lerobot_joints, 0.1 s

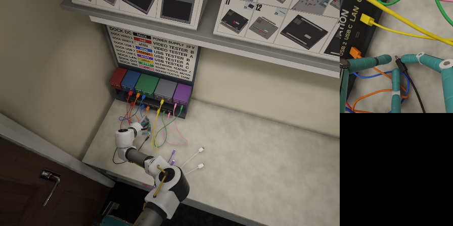R joints 79 18 -123 87 28 -59 -69, 724 -21 19, 67 -5 -74, -74 6 -67, 19, tips 0 -16 200, 14 8 200, -14 8 200. Torso joints 471. Base. Camera 300 -313 1097, 44 15 -88, 34 -94 1
{"j1.pos": 78.8, "j2.pos": 17.6, "j3.pos": -122.8, "j4.pos": 87.4, "j5.pos": 27.7, "j6.pos": -58.9, "j7.pos": -69.2, "grip.pos": 11, "thumb_x.pos": 0.0, "thumb_y.pos": -16.3, "thumb_z.pos": 199.9, "index_x.pos": 13.5, "index_y.pos": 8.0, "index_z.pos": 199.5, "middle_x.pos": -14.3, "middle_y.pos": 7.6, "middle_z.pos": 199.6, "t1.pos": 471.3, "forward.pos": 0.0, "left.pos": 0.0, "turn_left.pos": 0.0}

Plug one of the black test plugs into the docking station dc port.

{"j1.pos": 78.4, "j2.pos": 17.3, "j3.pos": -122.8, "j4.pos": 86.6, "j5.pos": 27.5, "j6.pos": -58.5, "j7.pos": -69.2, "grip.pos": 11, "thumb_x.pos": 0.0, "thumb_y.pos": -16.3, "thumb_z.pos": 200.0, "index_x.pos": 13.8, "index_y.pos": 8.2, "index_z.pos": 199.6, "middle_x.pos": -14.2, "middle_y.pos": 8.3, "middle_z.pos": 199.7, "t1.pos": 471.2, "forward.pos": 0.1, "left.pos": -0.1, "turn_left.pos": 0.0}
